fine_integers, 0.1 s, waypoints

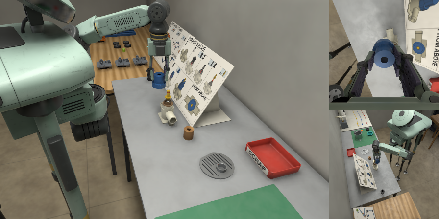R 561 70 198, 0 -1 -100, 86 -50 0, 40. Base. Camera 58 -619 611, 51 65 -56, 80 -60 2
56147,7013,19793,27199,15612,-12,4022,0,0,0

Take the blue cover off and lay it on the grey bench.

53803,12895,16115,27293,15593,-39,2922,9,14,0
